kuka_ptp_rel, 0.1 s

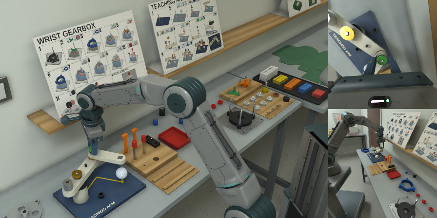R joints 56 33 12 80 -10 61 -52, 461 -451 159, 6 -11 -99, 17 -98 12, 37. Torso joints 430. Base. Camera 473 632 989, -21 -82 -54, -97 25 0

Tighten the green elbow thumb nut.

PTP_REL {A1 1.58, A2 0.33, A3 2.50, A4 -0.05, A5 -1.70, A6 0.35, A7 -11.34}
